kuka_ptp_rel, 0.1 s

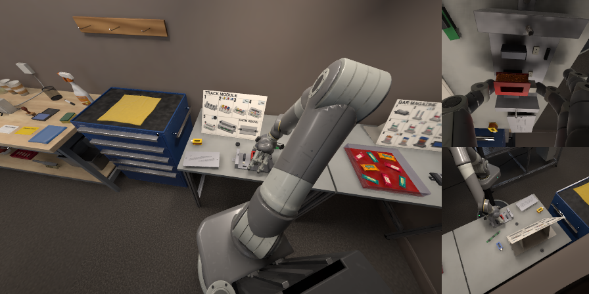R joints 60 29 19 119 3 46 141, 433 -237 62, 14 30 -94, -88 47 1, 68, tips 0 -47 176, 30 94 177, 0 45 178, -30 94 177. Torso joints 774. Base. Camera 11 131 788, 59 -21 -78, -34 -94 0

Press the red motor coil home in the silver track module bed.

PTP_REL {A1 -0.04, A2 0.56, A3 -0.12, A4 0.19, A5 0.32, A6 -0.87, A7 -0.09}
GRIP(53.5)
